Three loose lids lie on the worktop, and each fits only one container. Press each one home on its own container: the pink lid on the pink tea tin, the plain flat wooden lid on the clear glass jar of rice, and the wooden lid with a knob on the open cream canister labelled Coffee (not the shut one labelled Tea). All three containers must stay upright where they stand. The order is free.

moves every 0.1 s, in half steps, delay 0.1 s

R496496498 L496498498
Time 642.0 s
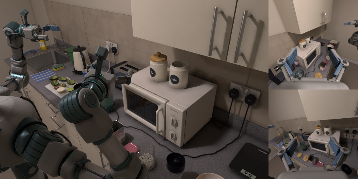C532 R479571396527506596594520472096e495640331 L396570499598507481481512403096e318642521

B500497500
B499490500
B497480500
B495469500
B494459501
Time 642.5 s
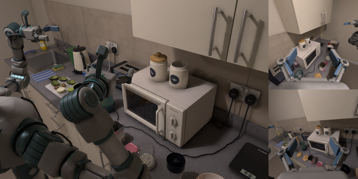C532 R480570394527507596594519472096e497640328 L398571498598506481481512403096e321642518

R517504481 B493450501
B492444500
B491439500
B491436501
B491433501
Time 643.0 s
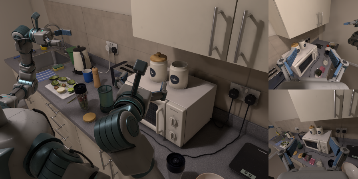C532 R504571371527506596594520472096e517641310 L421570474598507482481512403096e341641499

B491433500
B490433500
B491435501
B492439501
B492445500
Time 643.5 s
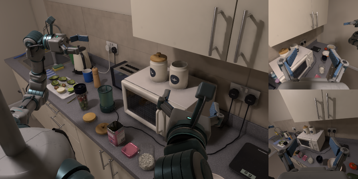C532 R529571346527506596594520473096e543640283 L446570449598507482481512403096e365642473

B493452500
B494461500
L485498509 B496470500
B497480500
B498490500
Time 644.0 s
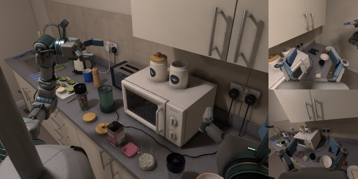C532 R545572329527506596594520473096e560639265 L462570433598507482481513403096e381642456

hold
hold
hold
hold
hold
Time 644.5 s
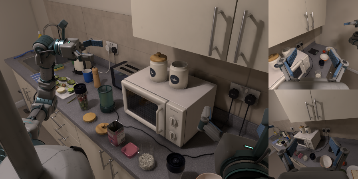C532 R544571330527506596594519473096e561639263 L461570434598506482481512402096e382642454

hold
hold
hold
hold
hold
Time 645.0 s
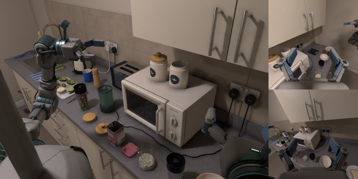C532 R546571329527506596594520473096e562640264 L462570432598507482481512403096e384642454

E512500
L496498500 E538500
E572500
E602500
E618500
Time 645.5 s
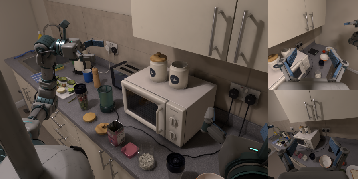C532 R545571329527506596594520473096e561640264 L462570433598507482481512403096e384642454

E617500
E596500
E562500
hold
hold
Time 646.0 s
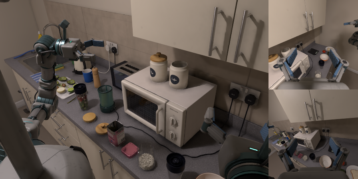C532 R545571329527506596594520473096e561640264 L462570433598507482481512403096e384642454

hold
hold
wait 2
L496516511498490510500
L497536523495480522500
L497548532492474532500
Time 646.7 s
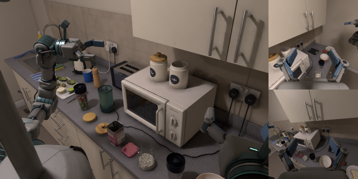C532 R545571329527506596594520473096e561640264 L462572434598509485484511402096e382641454

L494554536490468537500
L490556537491464539500
L486554537492462536500
L480558539493460534500
L477564541495458533500
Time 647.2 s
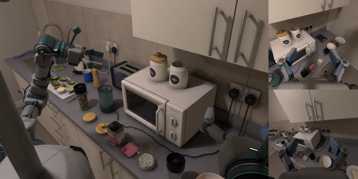C532 R545571329527506596594520473096e561640264 L461586443591540511511502401096e374633454

L471568544495458533500
L464572547494460531500
L454578549494460531500
L449586552495458528500e454494486
L442588552496460526500e445498481
